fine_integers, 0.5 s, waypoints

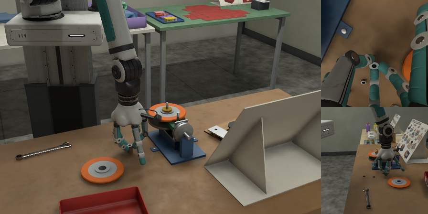R 431 318 29, 0 0 -100, 9 -100 0, 13, tips 0 -13 146, 100 -33 140, 8 11 147, -9 13 147, -90 -30 145. Camera 1439 381 664, -89 3 -45, 3 100 1
43101,31847,2944,-31364,-1364,25,1275,0,-1327,14576,9987,-3259,13999,793,1144,14661,-945,1284,14652,-9020,-2969,14506

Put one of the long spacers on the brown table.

43144,31853,2650,-31365,-1365,23,0,0,-583,14215,9975,-3249,14045,221,521,14249,-467,697,14303,-8990,-2969,14520
